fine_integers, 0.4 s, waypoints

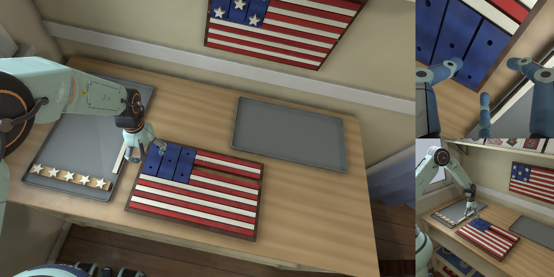R 476 -138 900, -4 -15 -99, 6 99 -15, 78, tips 0 -47 146, 40 24 146, -41 24 147. Base. Camera 160 -308 1647, 47 -3 -88, 14 -99 10
47648,-13797,90003,-1039,-31003,2318,7791,0,-4667,14646,4018,2393,14621,-4112,2365,14670,0,0,0

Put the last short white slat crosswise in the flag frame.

49044,-10137,90462,-813,-31249,1374,3994,0,-2578,14653,2227,1266,14686,-2331,1365,14678,7,9,0
